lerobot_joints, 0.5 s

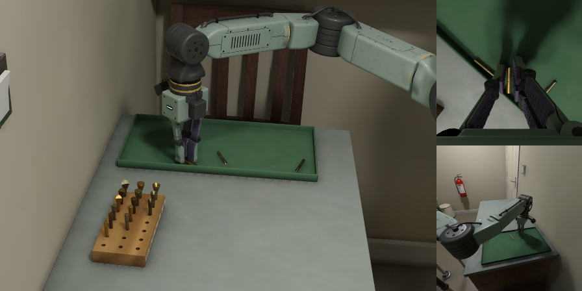R joints 53 93 -86 92 93 -94 -99, 769 -62 25, 0 0 -100, -66 -76 0, 11. Torso joints 602. Base. Camera 635 1270 790, 4 -87 -49, -100 -7 4
{"j1.pos": 52.9, "j2.pos": 93.0, "j3.pos": -85.6, "j4.pos": 92.5, "j5.pos": 93.2, "j6.pos": -94.2, "j7.pos": -99.2, "grip.pos": 9, "t1.pos": 602.3, "forward.pos": 0.0, "left.pos": 0.0, "turn_left.pos": 0.0}

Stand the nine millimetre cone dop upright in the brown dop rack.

{"j1.pos": 53.0, "j2.pos": 92.5, "j3.pos": -85.9, "j4.pos": 92.6, "j5.pos": 92.7, "j6.pos": -93.9, "j7.pos": -99.2, "grip.pos": 0, "t1.pos": 602.3, "forward.pos": 0.1, "left.pos": 0.0, "turn_left.pos": 0.0}
